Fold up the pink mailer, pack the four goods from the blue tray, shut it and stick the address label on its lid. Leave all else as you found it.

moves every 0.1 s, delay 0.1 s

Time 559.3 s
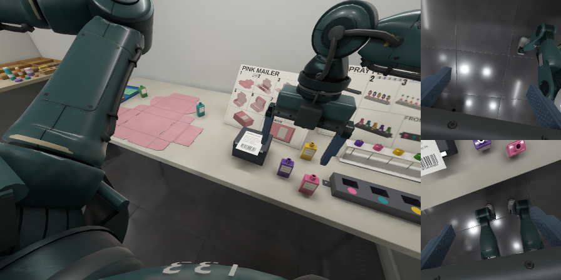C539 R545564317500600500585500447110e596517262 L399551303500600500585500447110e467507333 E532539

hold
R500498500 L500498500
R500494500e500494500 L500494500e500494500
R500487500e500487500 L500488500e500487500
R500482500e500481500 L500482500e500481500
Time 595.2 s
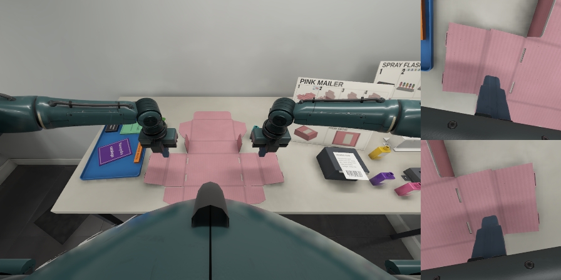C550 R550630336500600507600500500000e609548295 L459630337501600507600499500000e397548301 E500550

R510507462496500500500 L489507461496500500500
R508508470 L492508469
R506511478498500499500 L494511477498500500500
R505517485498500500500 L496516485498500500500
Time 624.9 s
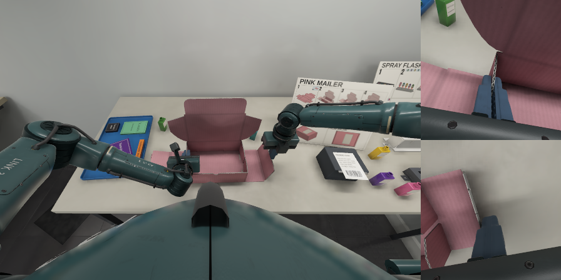C550 R561640343499600500600501501002e608549296 L477642352498550587600500503003e417571306 E500550

R493496501501500520540
R489495500502501525540
R486494500502501527533
R480495501501501527500
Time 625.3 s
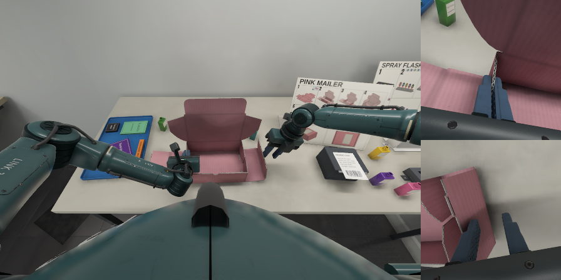C550 R559637343477597502597523501033e615552289 L477642352498550586600500503003e417571306 E500550

R476498502501501527500e505518489 L499509499
R476504502501501525500
R479509502502502521500
R480507501502502512500
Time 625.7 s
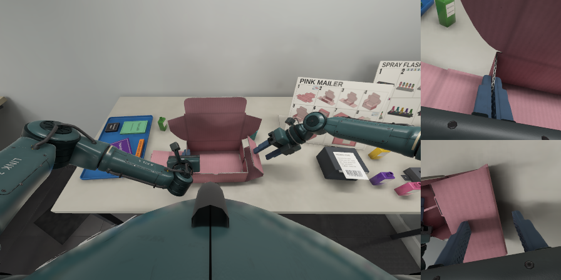C550 R549636343438578505578562501062e617559283 L477641353498550587600500503002e417571306 E500550

R479503500502502504500
R479497500502502500500
R481495500502503497500
R481496501503503493500
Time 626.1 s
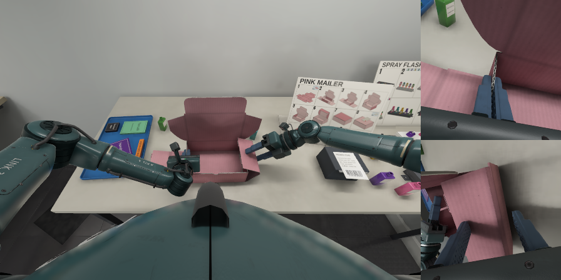C550 R541637343429570509571571501062e616564283 L477642353498550587600500503002e417571306 E500550

R479498501503503490500e491480518
R479500501504503487500
R483502502504502486500
R490502502502501491500
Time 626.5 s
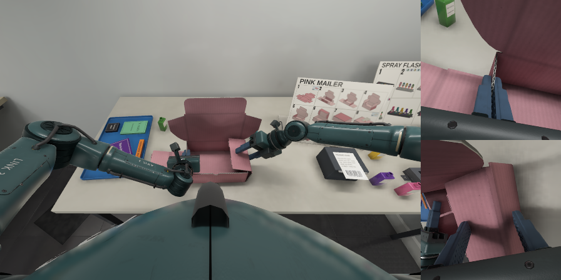C550 R532635343441579517580560501062e613556290 L477642352498550587600500503002e417571306 E500550

hold
hold
hold
hold
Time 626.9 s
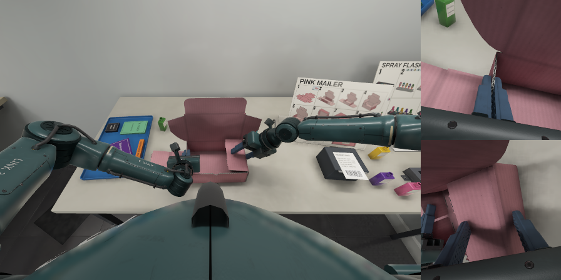C550 R529635344447583519585553502062e610553294 L477642352498550587600500503002e417571306 E500550

R497504501502502492500
R495506501505503484500
R495507502507503481500
R496509502507503482500
